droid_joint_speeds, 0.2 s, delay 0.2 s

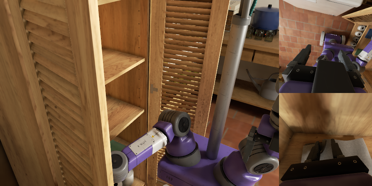R joints 13 97 -121 95 -66 -47 -31, 303 -742 838, -1 -83 -55, -97 -12 19, 37. L joints -53 -7 -24 87 -21 109 24, 289 200 1164, 0 0 -100, 0 -100 0, 94. Torso joints 83. Camera 800 161 1610, -71 -48 -51, -56 83 0

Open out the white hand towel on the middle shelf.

[-0.02, 0.02, 0.16, 0.14, 0.53, 0.01, -0.12, 0.79, 0.00, 0.00, 0.00, 0.00, 0.00, 0.00, 0.00, 0.00, 0.000]
